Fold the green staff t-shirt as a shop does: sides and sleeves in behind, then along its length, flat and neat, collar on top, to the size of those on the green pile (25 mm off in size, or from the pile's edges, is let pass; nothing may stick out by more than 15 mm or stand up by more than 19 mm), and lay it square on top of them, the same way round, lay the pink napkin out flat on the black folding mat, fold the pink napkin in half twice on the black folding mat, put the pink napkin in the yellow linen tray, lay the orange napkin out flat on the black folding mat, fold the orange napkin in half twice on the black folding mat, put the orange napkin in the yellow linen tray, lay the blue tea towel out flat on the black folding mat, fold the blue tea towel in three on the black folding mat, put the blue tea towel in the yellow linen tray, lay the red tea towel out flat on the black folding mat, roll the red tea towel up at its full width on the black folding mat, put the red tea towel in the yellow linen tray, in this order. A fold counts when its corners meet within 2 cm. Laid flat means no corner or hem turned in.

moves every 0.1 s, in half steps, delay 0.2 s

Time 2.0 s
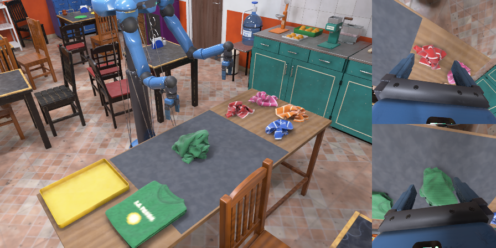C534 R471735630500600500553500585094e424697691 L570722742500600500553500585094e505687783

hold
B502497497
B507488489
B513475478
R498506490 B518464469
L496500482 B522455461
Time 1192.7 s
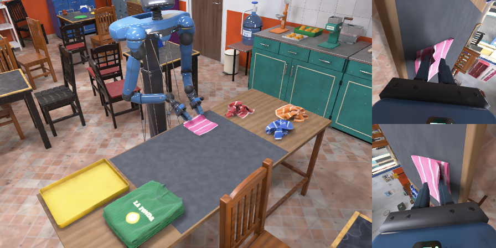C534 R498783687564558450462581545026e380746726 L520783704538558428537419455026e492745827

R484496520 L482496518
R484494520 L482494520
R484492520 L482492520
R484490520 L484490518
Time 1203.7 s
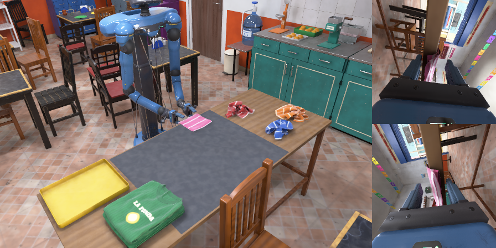C534 R486791699577501436500600501060e375751758 L508791717550500413500400500060e467751836

R498492500500500500495 L500492500500500500495
R496492502 L500492502
R496492504500500500495 L496492506500500500495
R498492506 L494492506
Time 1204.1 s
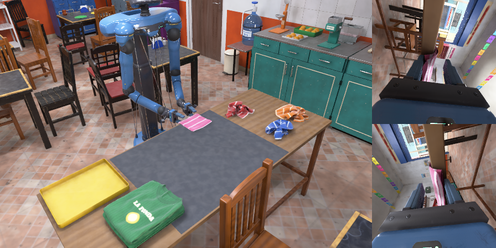C534 R486790699577500436500600501051e375751758 L508790717550500413500400500051e466751836

R498492506500500500492 L496492504500500500492
R498492502 L498490502
R498492500500500500494 L500492500500500500494
R500494498 L502496498
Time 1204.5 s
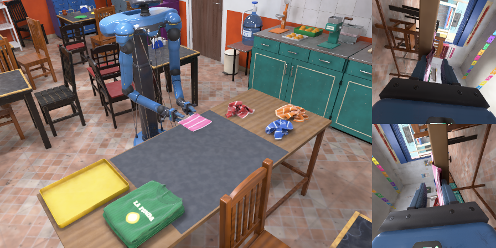C534 R486788700577501436500600501038e373751758 L507788718550500413500400500038e466751838

R504496494 L504496496
R506496494 L504498494
R504500496500500500490 L504500494500500500490
R500504496 L502502496
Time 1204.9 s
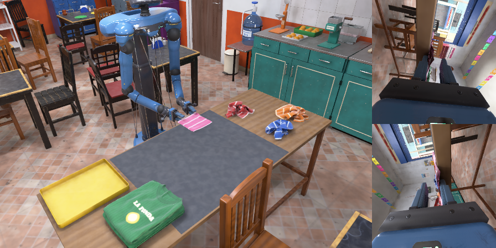C534 R486787699577501436500600501032e373751759 L508787717550500413500400500032e466751839

R500506498500500500490 L500506500500500500490
R500508500 L500510502
R500510500500500500488 L500510500500500500494
R500508500 L500508500500500500494
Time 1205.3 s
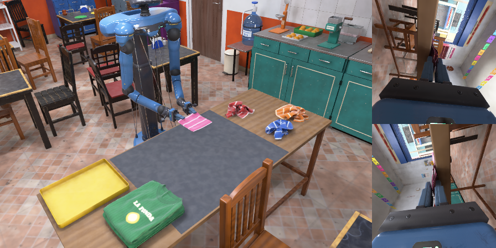C534 R486788698577501436500600501012e374751758 L508788717550500413500400500012e466751837

R500506500 L500506500
R500504500 L500504500
R500502500 L500504500
hold
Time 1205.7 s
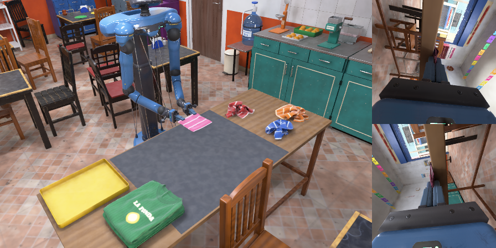C534 R486790698577501436500600501006e374751758 L508790717550500413500400500006e466751837

hold
R500500500
hold
hold
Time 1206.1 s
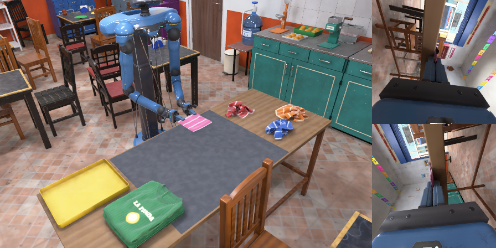C534 R486790698577501436500600501006e375751758 L508790717550500413500400500006e466751836

hold
hold
hold
hold
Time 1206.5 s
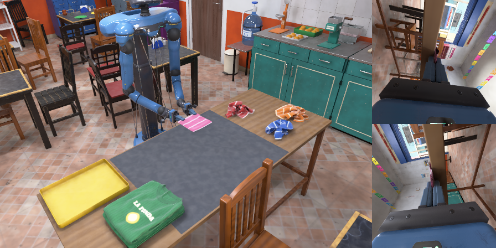C534 R486790698577501436500600501006e375751758 L508790717550500413500400500006e466751836

hold
hold
hold
hold
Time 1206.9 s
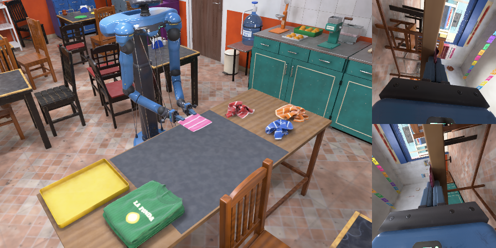C534 R486790698577501436500600501006e375751758 L508790717550500413500400500006e466751836

hold
hold
hold
hold
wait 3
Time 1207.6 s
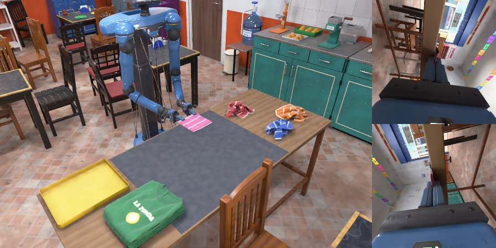C534 R486790698577501436500600501006e375751758 L508790717550500413500400500006e466751836

hold
hold
hold
hold
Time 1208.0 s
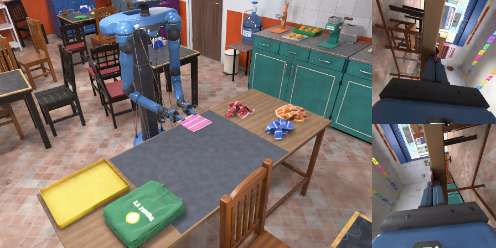C534 R486790698577501436500600501006e375751758 L508790717550500413500400500006e466751836

hold
hold
hold
hold
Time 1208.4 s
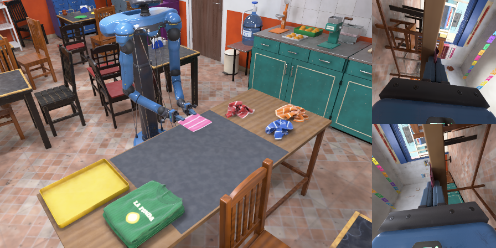C534 R486790698577501436500600501006e375751758 L508790717550500413500400500006e466751836

hold
hold
hold
hold
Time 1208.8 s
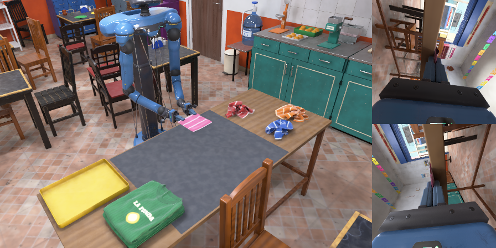C534 R486790698577501436500600501006e375751758 L508790717550500413500400500006e466751836

hold
hold
hold
hold
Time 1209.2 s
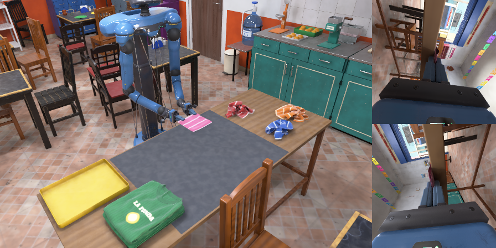C534 R486790698577501436500600501006e375751758 L508790717550500413500400500006e466751836

hold
hold
hold
hold
hold
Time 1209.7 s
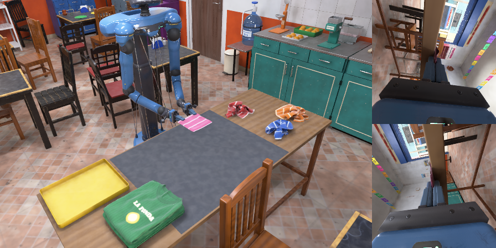C534 R486790698577501436500600501006e375751758 L508790717550500413500400500006e466751836

hold
hold
hold
hold
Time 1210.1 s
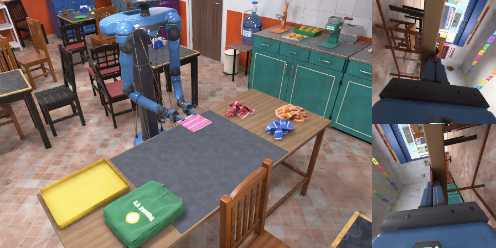C534 R486790698577501436500600501006e375751758 L508790717550500413500400500006e466751836

hold
hold
hold
hold
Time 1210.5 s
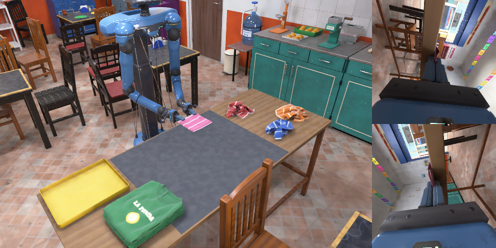C534 R486790698577501436500600501006e375751758 L508790717550500413500400500006e466751836

hold
hold
hold
hold
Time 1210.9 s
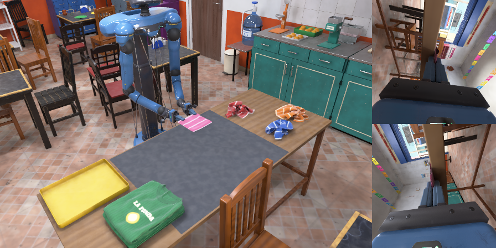C534 R486790698577501436500600501006e375751758 L508790717550500413500400500006e466751836

hold
hold
hold
hold
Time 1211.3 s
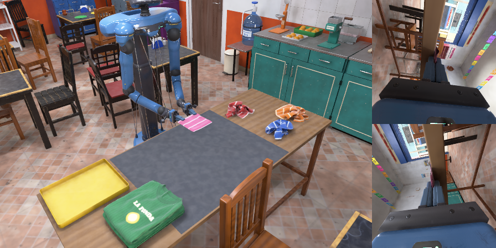C534 R486790698577501436500600501006e375751758 L508790717550500413500400500006e466751836

hold
hold
hold
hold
hold
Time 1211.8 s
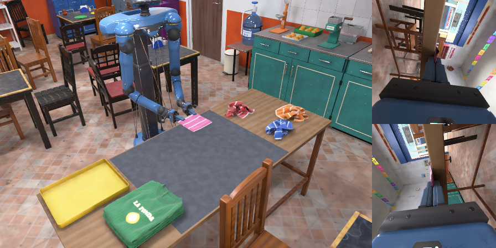C534 R486790698577501436500600501006e375751758 L508790717550500413500400500006e466751836

hold
R500496498506502506500 L502494500506498506500
R500490496512502510500 L502488500512498510500
R500484498514500512500 L500480498514500510500
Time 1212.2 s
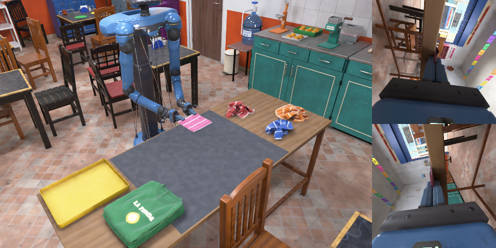C534 R486790698577500436500600501006e375751758 L508790717550500413500400500006e466751836

R500478500514498512500 L500478498514502512500
R502478500512500510500 L500480498514502512500
R502482498512500510500 L502482498514500510500
R502486498514500512500 L504484498512498510500
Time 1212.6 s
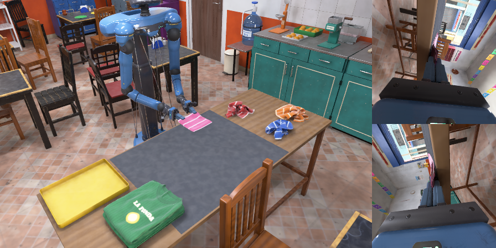C534 R486787698576513436492599511006e371750759 L508787716550513414508401490006e466750840

R502484498514500512500 L504486498514500512500
R504484496514500512500 L504484496514500512500
R504482496514500512500 L504480494516500512500
R506480496516500514500 L506478492518500514500
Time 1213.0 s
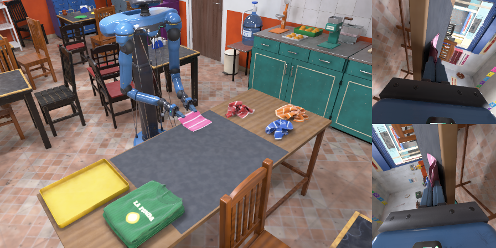C534 R487783697574526438484597520006e370750760 L509783716548526416517403480006e465750842

R506478494518500516500 L506478490518500514500
R506474492518500516500 L506476490518500514500
R508472492518500514500 L506472492518502516500
R508472490518500514500 L508470492518502516500
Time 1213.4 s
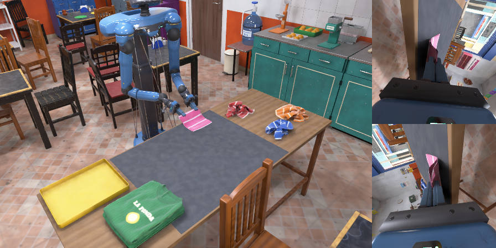C534 R488778696571540442474591532006e372751760 L510778714545540421526409469006e465751839

R510470488518498514500 L510470490518500514500
R512466484518500516500 L512468486516500514500
R514464482518500516500 L514464484516500514500
R514462482518500514500 L514462484518500514500
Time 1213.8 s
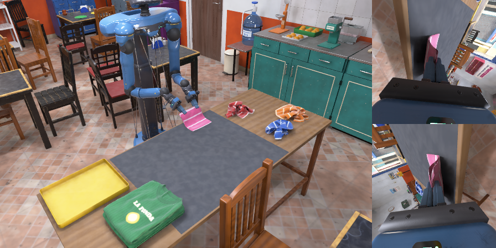C534 R490772694566555449464583543006e379752757 L512772712539556427536418456006e466752831

R514460482518500514500 L514460484518498514500
R516458480516500516500 L514458482518498514500
R516454480514500514500 L516456480516500512500
R518452478512500510500 L518454478512500510500
